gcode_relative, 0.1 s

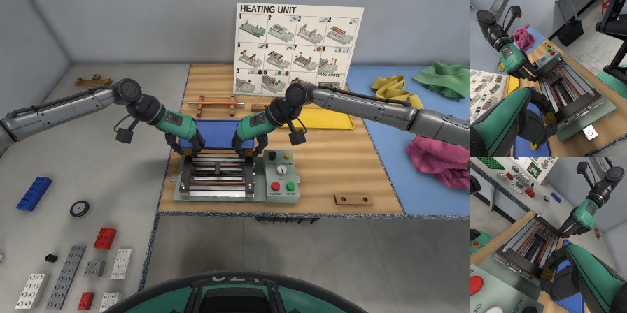R 458 -42 864, 0 -1 -100, 2 100 -1, 17, tips 17 31 124, 24 62 124, 6 63 125, -10 41 58, -21 40 53. L 460 136 866, 0 1 -100, 1 100 1, 18, tips 16 -30 124, 24 -62 124, 6 -64 125, -10 -41 57, -22 -41 51. Base. Head 0 52. Camera 98 0 1363, 57 0 -82, 0 -100 0

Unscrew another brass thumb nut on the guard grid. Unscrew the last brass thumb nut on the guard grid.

T1 G91 G1 X0.0 Y0.0 Z0.0 A0.1 B0.1 C9.5 S2.4
T2 G91 G1 X0.8 Y0.7 Z-0.8 A0.1 B0.3 C9.5 S2.8
T2 M100 (thumb) -0.1 -5.4 -2.9
T2 M100 (index) -0.5 2.2 -0.3
T2 M100 (middle) 0.1 2.0 -1.0
T2 M100 (ring) -0.9 -2.0 -0.9
